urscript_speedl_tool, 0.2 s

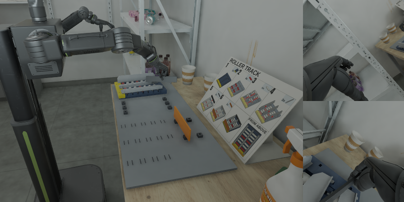R 62 461 1179, -1 100 0, 98 1 22, 0, tips -2 40 99, 17 35 101, 6 47 105, -8 36 47, -18 35 42. L -302 261 1520, 30 95 9, -91 31 -27, 81, tips 13 10 103, 18 -89 104, 3 -90 105, -11 -90 102, -24 -88 86. Base. Camera 541, 0 46 89, 100 0 0

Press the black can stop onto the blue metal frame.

speedl(in_tool([-0.003, 0.000, 0.000, 0.00, 0.00, 0.00]), a=5) # right
rq_move(255) # right
set_thumb([0.000, 0.000, 0.000]) # right
set_index([0.000, 0.000, 0.000]) # right
set_middle([0.000, 0.000, 0.000]) # right
set_ring([0.000, 0.000, 0.000]) # right
set_little([0.000, 0.000, 0.000]) # right
speedl(in_tool([0.005, -0.001, -0.001, 0.00, 0.00, 0.00]), a=5) # left
rq_move(0) # left
set_thumb([0.000, 0.000, 0.000]) # left
set_index([0.000, 0.000, 0.000]) # left
set_middle([0.000, 0.000, 0.000]) # left
set_ring([0.000, 0.000, 0.000]) # left
set_little([0.000, 0.000, 0.000]) # left
set_base([0.000, 0.000, 0.00])
